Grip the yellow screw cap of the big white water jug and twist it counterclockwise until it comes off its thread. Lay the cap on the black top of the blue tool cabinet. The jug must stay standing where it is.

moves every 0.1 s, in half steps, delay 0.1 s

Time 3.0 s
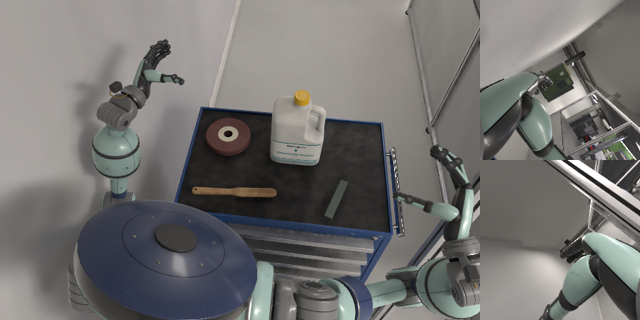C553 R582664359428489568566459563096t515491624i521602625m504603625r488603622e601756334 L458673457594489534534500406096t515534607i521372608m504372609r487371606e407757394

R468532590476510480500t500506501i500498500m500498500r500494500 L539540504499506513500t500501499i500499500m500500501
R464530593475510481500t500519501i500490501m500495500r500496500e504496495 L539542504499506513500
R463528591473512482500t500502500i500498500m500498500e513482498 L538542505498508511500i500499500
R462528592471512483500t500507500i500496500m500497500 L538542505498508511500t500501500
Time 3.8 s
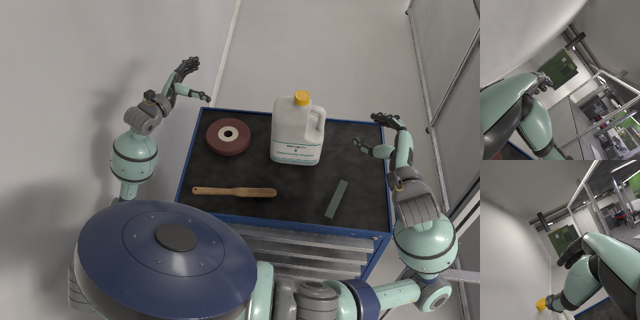C553 R567678399441535573566468568055t516517625i521584626m504588625r488592622e608745332 L475693461597507525525502403096t515534608i521372609m504372610r487371606e410762391

R465520583470518492500i500503500e491432572 L533540506498506511500
R465520583470520492500e470440594 L538542505498508511500
R462518582470522492500e463440594 L539540504498508511500
R460520579471522493500e464430578 L539542504496506512500
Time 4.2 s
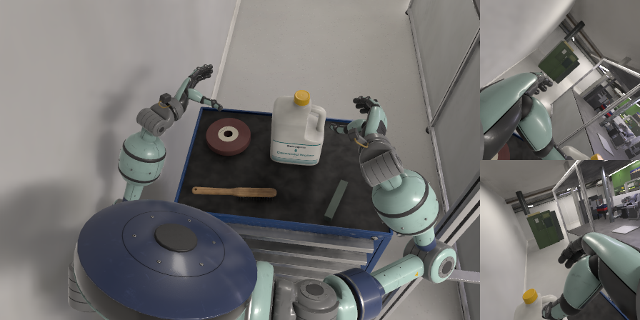C553 R560684418453555569572478566073t515503624i521592625m504591625r488592622e607730345 L483702462597516520520503402096t515534608i521372609m504372610r487371606e411764390

R462518575471522493500e463430569 L539540504498506511500
R467520572471524493500e456432567 L541542503499506513500e501490509
R467518569472524495500e448432565 L539540504497506514500e492482513
R467518564474524494500e443434561 L538538505499506513500e497480514
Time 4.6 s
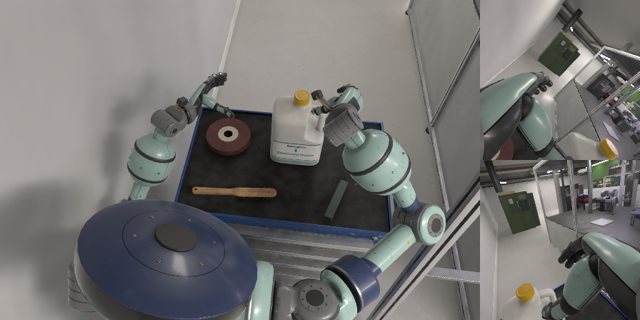C553 R552690435468573561581488558074t515502624i521592625m504591625r488592622e600714359 L492712464596525515515502401096t515534608i521372609m504372610r487371606e412764390

R467520562473524492500e436438559 L539540504498508511500
R471520557473526492500e432434552 L541542503496506512500
R473518553475526493500e425436550 L544538504497506514500e519484514
R474520550476526490500e416444548 L546540503499506513500e506474520
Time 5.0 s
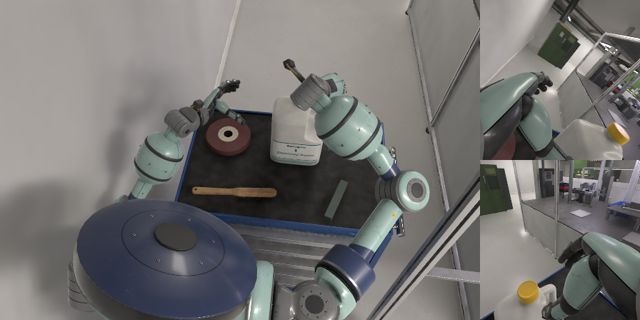C553 R545695449482586548589494544074t515502624i521592625m504591625r488592622e588699370 L500721466594534510510502400096t515534608i521372609m504372610r487371606e413762392

R474520547476526490500e408444546 L544534504498506511500e511472519
R474522543476526490500e399450543 L543538502496506512500e514472520
R476520536479524490500e395460538 L540534502498506511500e514468520
R482516527483520493500e403472533 L533526502500506510500e517474515
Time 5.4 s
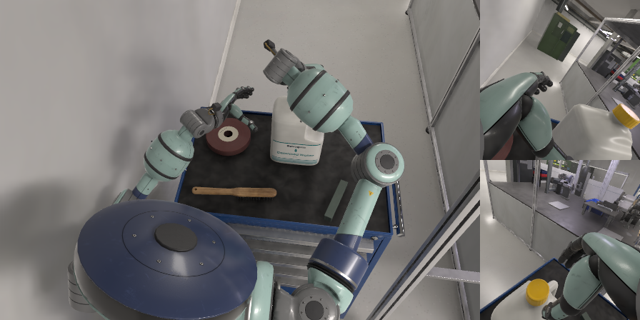C553 R540700460497594533596494528074t515502624i521592625m504591625r488592622e571686378 L510730467591542505505500400096t515534608i521372609m504372610r487371606e414757395

R489508515489514495500e422486525 L523518499500504507500e521484510
R495504503 L514508495
hold
R501498494500500500500
